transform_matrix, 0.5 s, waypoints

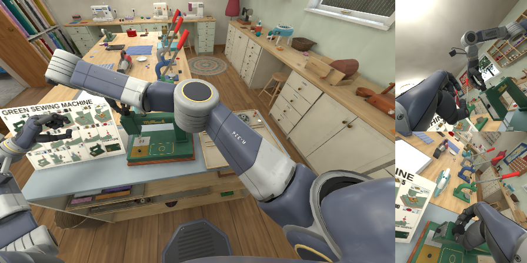R 577 197 273, 0 0 -100, 96 -28 0, 19, tips 13 26 124, 24 57 125, 5 61 125, -10 43 56, -22 42 51. L 515 364 273, 46 -79 -41, -23 34 -91, 12, tips 17 -28 106, 17 -66 108, 6 -43 74, -10 -40 66, -21 -39 59. Base. Head -11 50. Camera 109 -13 623, 63 -13 -76, -20 -98 0
right matrix: 0.283 0.959 -0.002 0.577 0.959 -0.283 0.000 0.197 0.000 -0.002 -1.000 0.273; gripper: 0.019; thumb: 0.013 0.026 0.124; index: 0.024 0.057 0.125; middle: 0.005 0.061 0.125; ring: -0.010 0.043 0.056; little: -0.022 0.042 0.051
left matrix: -0.858 -0.226 0.461 0.515 -0.513 0.341 -0.788 0.364 0.021 -0.913 -0.408 0.273; gripper: 0.012; thumb: 0.017 -0.028 0.106; index: 0.017 -0.066 0.108; middle: 0.006 -0.043 0.074; ring: -0.010 -0.040 0.066; little: -0.021 -0.039 0.059
base: 0.000 0.000 0.000
head: -0.200 0.869

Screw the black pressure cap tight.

right matrix: 0.370 0.929 -0.003 0.578 0.929 -0.370 -0.001 0.198 -0.002 -0.003 -1.000 0.273; gripper: 0.004; thumb: 0.014 0.032 0.123; index: 0.023 0.056 0.124; middle: 0.005 0.058 0.124; ring: -0.011 0.042 0.056; little: -0.021 0.042 0.051
left matrix: -0.858 -0.226 0.461 0.515 -0.513 0.341 -0.788 0.364 0.021 -0.912 -0.409 0.273; middle: 0.006 -0.044 0.073
